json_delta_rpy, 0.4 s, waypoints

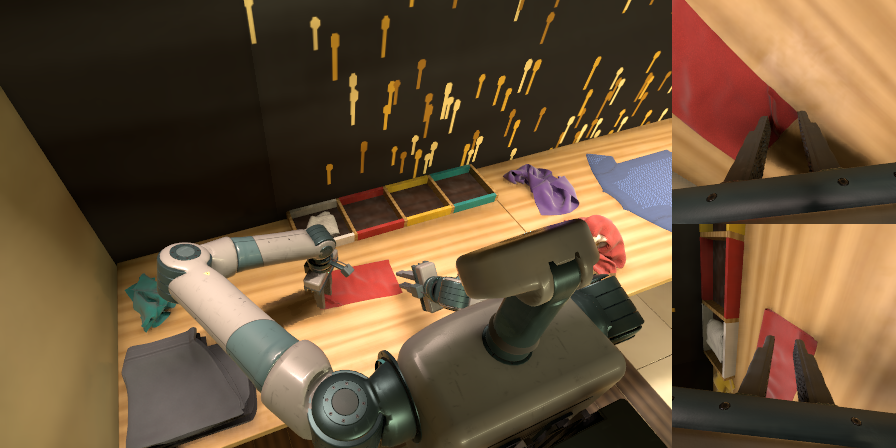R 490 -125 64, 73 7 -68, -68 -1 -73, 26. L 532 111 40, 0 -3 -100, -71 70 -2, 38. Base. Camera -118 326 1097, 63 -25 -73, -37 -93 -1

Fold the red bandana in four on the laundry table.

{"right": {"position": {"x": 14.6, "y": -0.3, "z": 42.3}, "rotation": {"roll": -14.1, "pitch": 17.6, "yaw": 14.1}, "grip": 0.27}, "left": {"position": {"x": 8.9, "y": 9.6, "z": 57.4}, "rotation": {"roll": 1.6, "pitch": -0.2, "yaw": 14.9}}, "base": {"forward": 0.0, "left": -0.1, "turn_left": 0.0}}
